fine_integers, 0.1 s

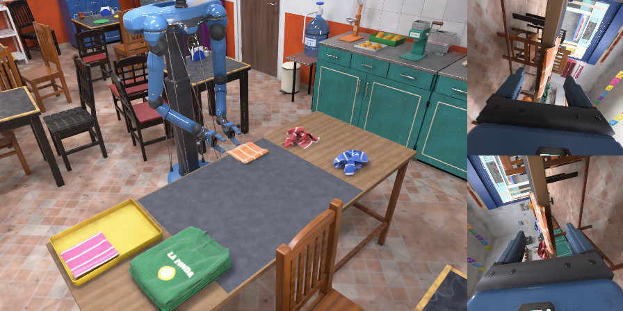R 441 -65 805, 97 17 -17, -17 0 -99, 80. L 441 57 805, 97 -17 -17, 17 0 98, 80. Base. Camera 1930 -1193 1981, -64 52 -56, 65 76 -3
44071,-6501,80515,-13962,12084,-9897,7961,44131,5724,80520,14008,12097,9835,7965,0,0,0

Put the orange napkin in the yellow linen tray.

44564,-6525,79388,-13426,11426,-10430,7921,44547,5764,79287,13425,11403,10389,7965,13,2,0
